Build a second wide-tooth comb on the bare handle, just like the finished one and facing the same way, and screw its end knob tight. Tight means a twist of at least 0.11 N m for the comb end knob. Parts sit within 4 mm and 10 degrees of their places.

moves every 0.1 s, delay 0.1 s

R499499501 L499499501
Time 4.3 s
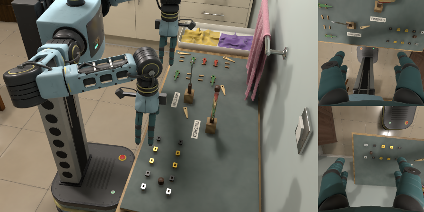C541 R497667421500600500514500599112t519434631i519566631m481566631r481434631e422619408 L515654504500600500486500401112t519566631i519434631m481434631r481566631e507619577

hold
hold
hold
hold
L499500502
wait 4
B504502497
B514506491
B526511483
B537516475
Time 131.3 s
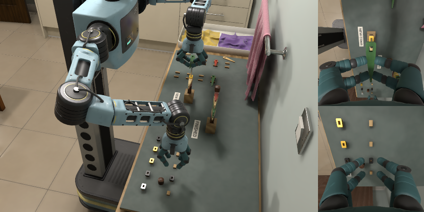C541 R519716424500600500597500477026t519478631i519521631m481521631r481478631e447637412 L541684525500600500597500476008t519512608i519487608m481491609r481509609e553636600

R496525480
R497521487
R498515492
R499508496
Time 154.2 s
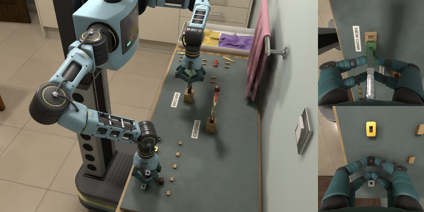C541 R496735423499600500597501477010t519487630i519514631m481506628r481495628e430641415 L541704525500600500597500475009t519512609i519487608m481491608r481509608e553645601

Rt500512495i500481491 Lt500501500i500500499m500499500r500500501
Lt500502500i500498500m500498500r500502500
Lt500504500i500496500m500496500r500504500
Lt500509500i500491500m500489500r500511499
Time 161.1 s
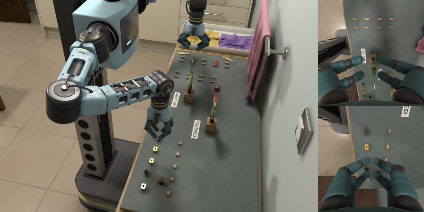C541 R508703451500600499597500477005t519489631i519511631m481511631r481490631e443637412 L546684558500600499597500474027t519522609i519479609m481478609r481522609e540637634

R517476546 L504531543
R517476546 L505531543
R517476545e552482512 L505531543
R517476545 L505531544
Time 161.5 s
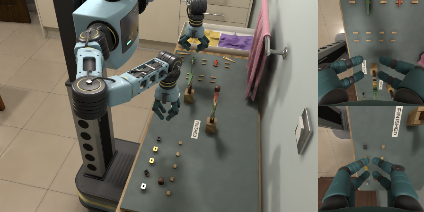C541 R514695467500600499597500477006t519489631i519511631m481511631r481489631e461633413 L548695573500600499597500475027t519522609i519479609m481478609r481522609e528639647

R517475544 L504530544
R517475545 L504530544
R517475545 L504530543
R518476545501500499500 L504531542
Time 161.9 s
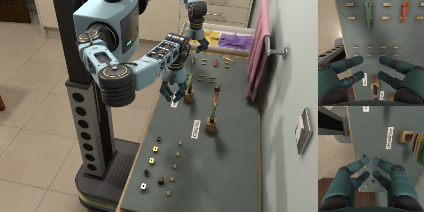C541 R521687482500600499597500477006t519489631i519511631m481511631r481489631e479626419 L551706588500600499597500475027t519522609i519479609m481478609r481522609e516639655

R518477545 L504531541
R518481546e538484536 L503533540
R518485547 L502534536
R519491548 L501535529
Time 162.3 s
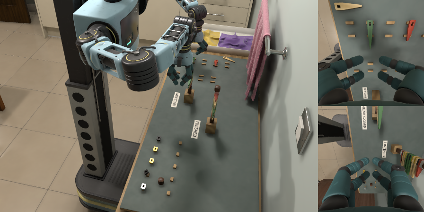C541 R528679497500600499597500477006t519489631i519511631m481511631r481489631e494621429 L553717602500600499597500475027t519522609i519479609m481478609r481522609e507638659

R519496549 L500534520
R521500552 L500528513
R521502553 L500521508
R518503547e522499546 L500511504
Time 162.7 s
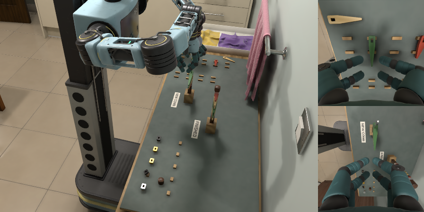C541 R535676514499600499597500477006t519489631i519511631m481511631r481489631e506618444 L554729611500600500597500475027t519522609i519479609m481478609r481522609e506638659

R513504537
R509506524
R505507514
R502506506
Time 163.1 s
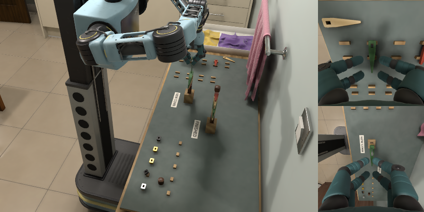C541 R541678529499600499597500477006t519489631i519511631m481511631r481489631e513618458 L554732612500600500597500475027t519522609i519479609m481478609r481522609e507639659

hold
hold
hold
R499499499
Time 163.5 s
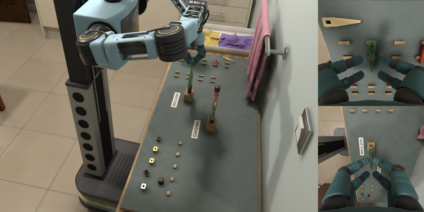C541 R542679531500600500597500477006t519489631i519511631m481511631r481489631e514619460 L554732612500600500597500475027t519522609i519479609m481478609r481522609e507639659

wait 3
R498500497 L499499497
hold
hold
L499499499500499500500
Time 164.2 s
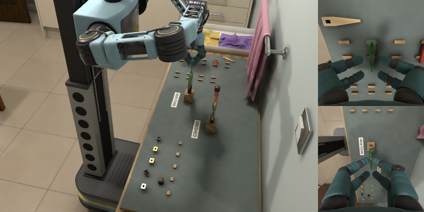C541 R542679530500600500597500477006t519489631i519511631m481511631r481489631e514619459 L554732611500600500597500475027t519522609i519479609m481478609r481522609e507639659

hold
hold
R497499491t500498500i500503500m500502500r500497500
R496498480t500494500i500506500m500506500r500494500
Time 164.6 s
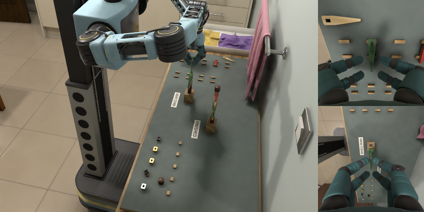C541 R542679530500600500597500477006t519489631i519511631m481511631r481489631e514619459 L554732611500600500597500476027t519522609i519479609m481478609r481522609e507639659

R493497467t500494500i500507500m500506500r500493500
R491497458i500505500m500505500
R489500455t500494500i500506500m500506500r500494500
R488505455m500505500r500495500e480501463
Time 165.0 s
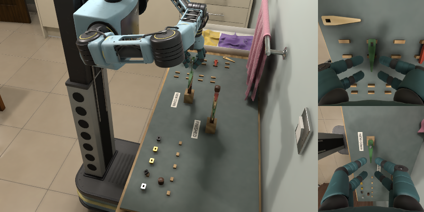C541 R540679521501600500597499477018t519483631i519517631m481516631r481483631e510619450 L554732611500600500597500476027t519522609i519479609m481478609r481522609e507639659

R487512458
R487518460
R486524462
R486527463
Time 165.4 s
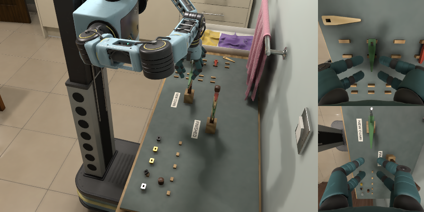C541 R536682507501600500597499477026t519478631i519521631m481521631r481479631e502621438 L554732611500600500597500476027t519522609i519479609m481478609r481522609e508638659

R485528464
R484528464
R484528463
R484528463
